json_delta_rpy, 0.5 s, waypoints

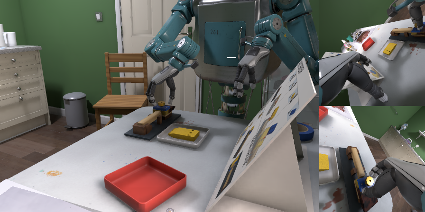R 494 -47 819, 0 1 -100, 80 -60 -1, 45, tips 15 17 124, 21 77 125, 4 77 125. L 388 232 891, 0 0 -100, -100 0 0, 96, tips 15 12 123, 21 -106 124, 4 -106 125. Base. Camera 1188 586 1098, -70 -65 -30, -68 73 -2

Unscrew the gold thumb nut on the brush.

{"right": {"position": {"x": 0.3, "y": 0.5, "z": 0.3}, "rotation": {"roll": -0.5, "pitch": -0.3, "yaw": -7.9}, "grip": 0.45, "thumb": {"thumb_x": -0.1, "thumb_y": 3.4, "thumb_z": 0.0}, "index": {"index_x": 0.0, "index_y": -3.1, "index_z": 0.0}, "middle": {"middle_x": 0.0, "middle_y": -3.0, "middle_z": 0.0}}, "left": {"position": {"x": 0.1, "y": -0.1, "z": 0.2}}}
